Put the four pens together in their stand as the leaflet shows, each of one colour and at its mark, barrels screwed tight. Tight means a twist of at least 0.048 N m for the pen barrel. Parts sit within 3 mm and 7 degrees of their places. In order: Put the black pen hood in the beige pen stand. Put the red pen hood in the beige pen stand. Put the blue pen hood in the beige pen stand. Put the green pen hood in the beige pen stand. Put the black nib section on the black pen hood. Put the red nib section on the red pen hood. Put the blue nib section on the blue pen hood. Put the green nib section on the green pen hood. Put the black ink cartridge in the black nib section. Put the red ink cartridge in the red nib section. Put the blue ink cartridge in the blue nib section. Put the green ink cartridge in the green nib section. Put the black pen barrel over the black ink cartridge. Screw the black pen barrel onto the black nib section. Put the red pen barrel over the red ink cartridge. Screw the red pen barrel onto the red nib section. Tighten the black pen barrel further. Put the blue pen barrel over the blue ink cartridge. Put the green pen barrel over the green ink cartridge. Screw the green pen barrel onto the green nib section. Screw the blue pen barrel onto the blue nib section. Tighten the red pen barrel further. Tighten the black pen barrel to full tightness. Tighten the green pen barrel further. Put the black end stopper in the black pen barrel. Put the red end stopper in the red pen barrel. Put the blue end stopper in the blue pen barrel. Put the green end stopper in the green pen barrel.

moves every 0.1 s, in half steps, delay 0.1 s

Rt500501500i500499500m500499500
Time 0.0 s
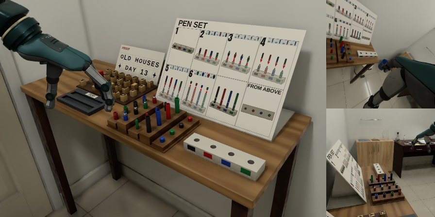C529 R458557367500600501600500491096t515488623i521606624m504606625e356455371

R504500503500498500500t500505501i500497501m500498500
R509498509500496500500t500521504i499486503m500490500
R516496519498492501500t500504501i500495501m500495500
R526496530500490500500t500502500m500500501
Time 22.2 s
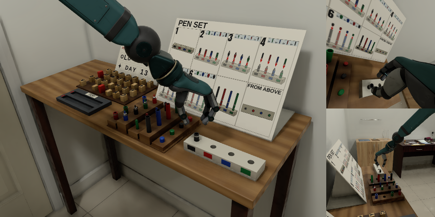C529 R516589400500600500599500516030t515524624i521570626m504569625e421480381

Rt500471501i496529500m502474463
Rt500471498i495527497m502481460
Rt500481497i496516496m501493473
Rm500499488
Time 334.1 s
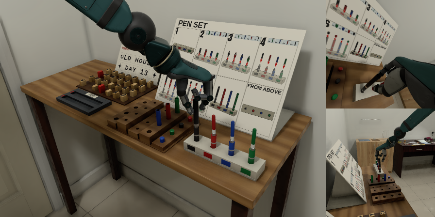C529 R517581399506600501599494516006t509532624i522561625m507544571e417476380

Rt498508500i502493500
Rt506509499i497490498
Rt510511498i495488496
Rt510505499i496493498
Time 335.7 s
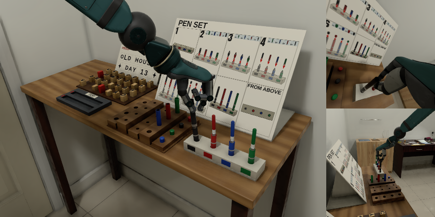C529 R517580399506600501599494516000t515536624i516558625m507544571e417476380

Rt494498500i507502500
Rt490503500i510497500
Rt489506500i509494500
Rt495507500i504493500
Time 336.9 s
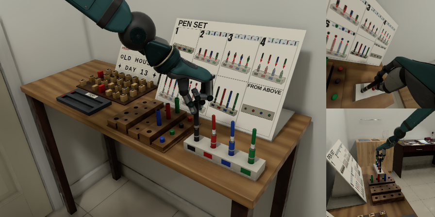C529 R517580399506600501599494516000t509538624i522555626m507544571e417476380

Rt509510496i497491496
Rt508511496i498490496
hold
hold
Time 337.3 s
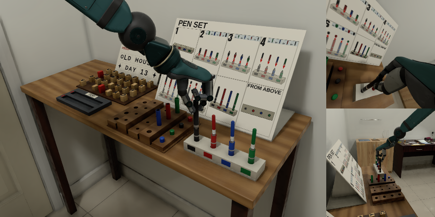C529 R517581399506600501599494516000t515536624i517557625m507544571e417476380

Rt500497500i499503500
Rt499494500i498506500
Rt498495500i500505500
Rt494497500i504502500
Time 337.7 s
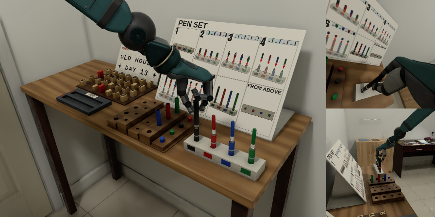C529 R517581399506600501599494516005t516533624i516561625m507544571e417476380

Rt490502500i509498500
Rt488505500i510495500
Rt492507500i507494500
Rt500508499i501493499
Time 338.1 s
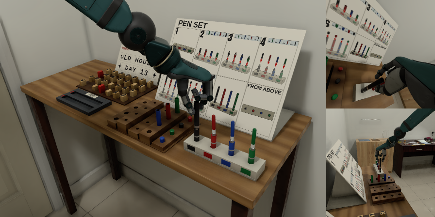C529 R517581399506600501599494516002t505534624i526559626m507544571e417476380

Rt507510499i496490498
Rt510511498i495489497
Rt510506499i496493498
hold
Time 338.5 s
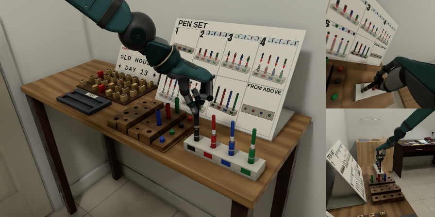C529 R517580399506600501599494516000t507540624i524554626m507544571e417476380

Ri496493496
Rt509508497i496492496
R500502500
Rt509510496i497491496
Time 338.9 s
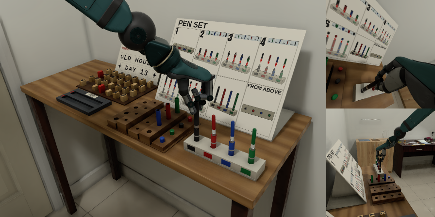C529 R517580399506600501599494516000t510537625i521556626m507544571e417476380

Ri497490496
Rt508511496
Rt507512496
Rt502499500i499501500
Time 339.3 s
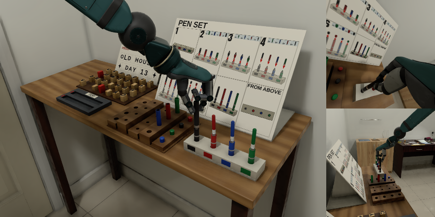C529 R517581399506600501599494516001t515535624i516557626m507544571e417476380

Rt500496500i499504500
Ri500505500
Rt496498500i503503500
Rt492501500i508500500
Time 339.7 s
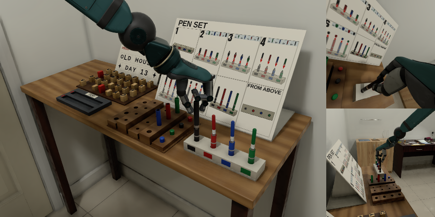C529 R517581399506600501599494516006t515531625i517562626m507544571e417476380

Rt489504500i510496500
Rt490506500i509494500
Rt497507499i503493499
Rt504509499i497491498
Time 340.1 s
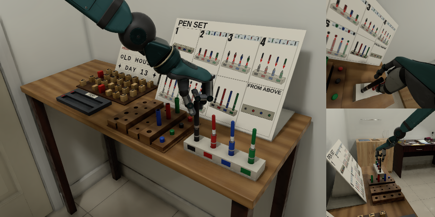C529 R517581399506600501599494516000t503535625i527558626m507544571e417476380

Rt509511498i494489497
Rt510507499i495492498
Rt510506499i497493498
Ri498493498
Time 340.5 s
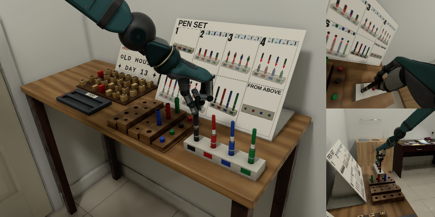C529 R517581399506600501599494516000t507539624i523554626m507544571e417476380

Ri498493497
hold
Rt507507498
Ri498492497
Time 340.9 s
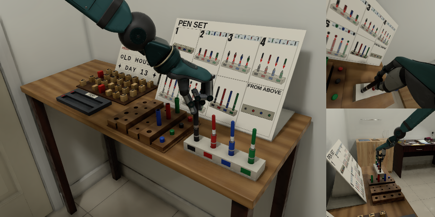C529 R517581399506600501599494516000t509538625i523555626m507544571e417476380

hold
hold
Rt504511497i498490496
Rt501506498i500494497
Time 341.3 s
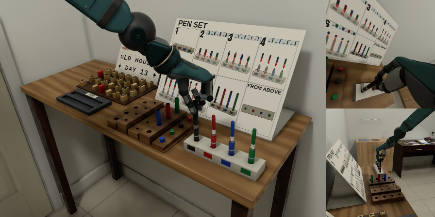C529 R517581399506600501599494516000t511537625i522556626m507544571e417476380

Rt497499499i502501499
Rt496497500i504504500
Rt498496500i501505500
Rt502495500i497505500
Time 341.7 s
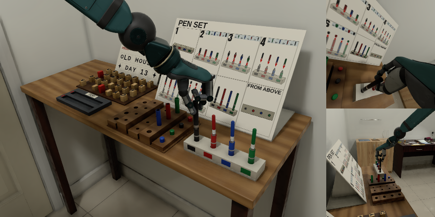C529 R517581399506600501599494516000t507536624i525558625m507544571e417476380

Rt506496500i493504500
Rt508497500i493502500
Rt499501500i501499500
Rt501500500i499500500m500500502
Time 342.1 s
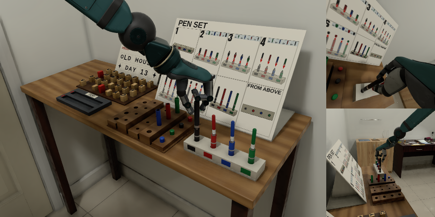C529 R517581399506600501599494516007t513531624i518562625m507544571e417476380

Rt502499500i497501500m499500504
Rt504499500i496501500
Rt503506500i498496500
Rt501505500
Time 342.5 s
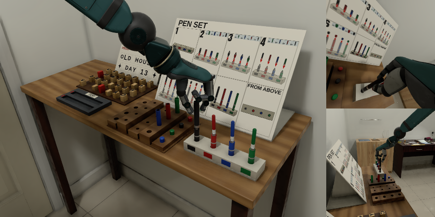C529 R517581399506600501599494516007t514531624i516563625m506544574e417476380

Rt501505500i500495500
Rt500502499i500498499
Rt501507498i501493498m500500498
Rt501512496i502489496m500500497
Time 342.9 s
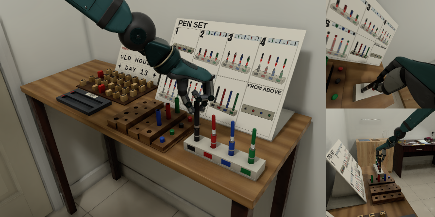C529 R517581399506600501599494516002t515535625i516560626m506544574e417476380

Rt501513496i502488496m500500497
Rt501513496i502487496m500500497
Rm500500497
Rm500500497
Rm500500497
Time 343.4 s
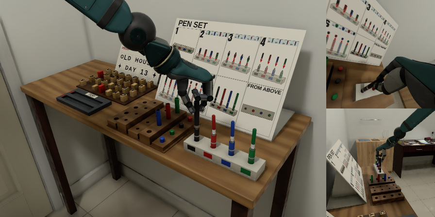C529 R517581399506600501599494516000t515536624i516558626m506544569e417476380

hold
R500498500m500500497
R500496500
R500494500m500500497
R500494500
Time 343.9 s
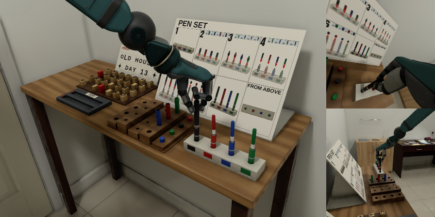C529 R517580399506600501599494516001t515536624i516558626m506544565e417476379

R500494500m500501497
R498496501
hold
hold
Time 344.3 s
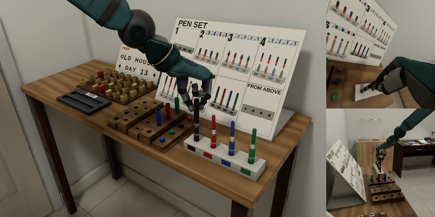C529 R517579399506600501599494516001t515536624i516558626m506545563e416475379

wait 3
R500494500t502515494i502486494
R500490500t502518493i503483493
R500488500
R500490500
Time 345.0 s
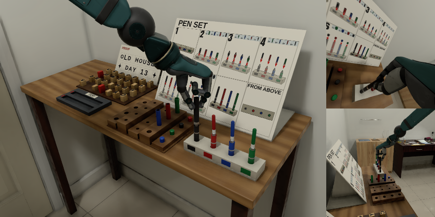C529 R517578399506600501599494516000t515536624i517558625m506545563e415475379

R500492500
R500492500
R502490499
R502490499
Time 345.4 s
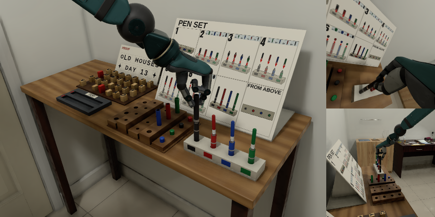C529 R517576399506600501599494516000t515536624i517558625m506545562e415474379

R500490500
R500490500
hold
hold
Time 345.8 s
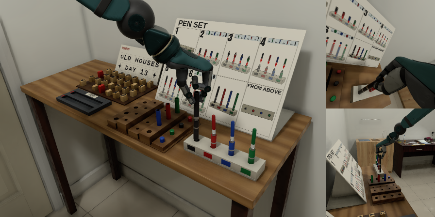C529 R517574399506600501599494516000t515536624i517558625m506545562e414474379

hold
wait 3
Rt504518494
hold
hold
